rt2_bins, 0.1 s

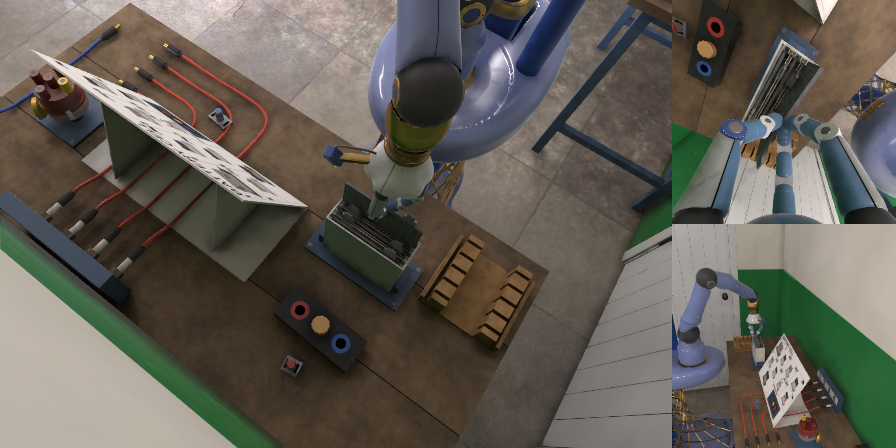R 426 103 995, 3 1 -100, -100 -2 -3, 0, tips 0 -10 146, 5 4 145, -6 4 145. Base. Camera 758 193 1629, -37 -19 -91, -58 81 7

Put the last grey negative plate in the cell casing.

0 128 128 126 128 128 128 223 128 128 128 128 128 128 128 128 128 128 128 128
